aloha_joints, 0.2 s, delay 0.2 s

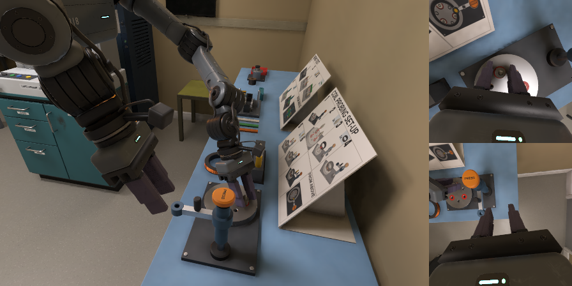R joints 37 85 -44 128 -64 -21 -60, 427 -381 241, 44 5 -90, 10 -99 0, 35. L joints 58 -4 -87 55 -39 -33 -92, 562 -153 50, 40 -30 -86, -60 -80 0, 34. Torso joints 555. Base. Camera 569 -659 532, -16 84 -52, 98 21 3
[1.004, -0.073, -1.514, 0.953, -0.680, -0.577, -1.607, 0.37, 0.646, 1.487, -0.776, 2.237, -1.114, -0.374, -1.055, 0.37, 0.555, 0.000, 0.000, 0.000]

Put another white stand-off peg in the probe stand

[1.040, -0.024, -1.463, 1.068, -0.779, -0.623, -1.544, 0.42, 0.646, 1.486, -0.776, 2.237, -1.114, -0.375, -1.055, 0.37, 0.555, 0.000, 0.000, 0.000]
